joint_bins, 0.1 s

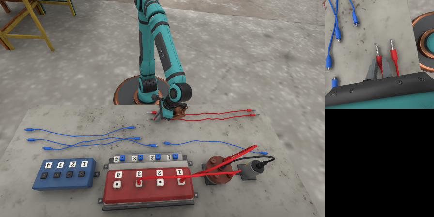R joints 6 -8 124 -25 73 -66, 502 -134 16, -15 -39 -91, -94 35 0, 13. Base. Camera 892 -355 720, -50 32 -81, 44 89 8

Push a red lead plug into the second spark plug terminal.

128 127 125 128 131 126 1 128 128 128
